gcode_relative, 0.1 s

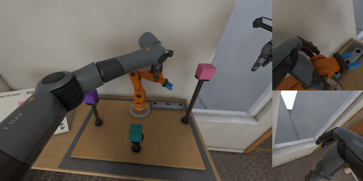R 597 -524 423, 7 5 -100, 58 -81 0, 80, tips 16 -2 124, 28 94 125, 6 95 125, -13 40 67. L 707 -115 313, -3 -10 -99, -95 32 0, 79, tips 17 1 124, 28 -94 125, 6 -95 125, -13 -40 67. Base. Head 1 36. Camera 138 1 618, 81 1 -59, 1 -100 0

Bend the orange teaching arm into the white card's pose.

T2 G91 G1 X0.6 Y-0.1 Z-0.5 A0.0 B0.0 C0.0 S61.5
T2 M100 (thumb) 0.0 -3.2 0.0
T2 M100 (index) -0.4 3.8 -0.1
T2 M100 (middle) 0.0 4.3 0.0
